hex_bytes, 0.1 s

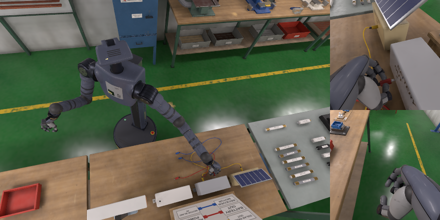R -702 1136 423, 9 90 -43, -99 14 9, 11, tips 17 29 106, 18 66 108, 6 44 74, -10 40 66, -22 39 60. L 472 1276 175, 1 85 -52, -95 -15 -26, 2, tips 17 -34 107, 19 -56 109, 6 -45 64, -11 -43 57, -22 -42 52. Base. Camera 1310, 7 87 49, 100 -8 0

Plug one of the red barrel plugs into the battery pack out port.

800800800800800800E238008008008008008008008008008008008008008008008267F580B800800800FFF800800800800800800800800800800800800800800800800800800
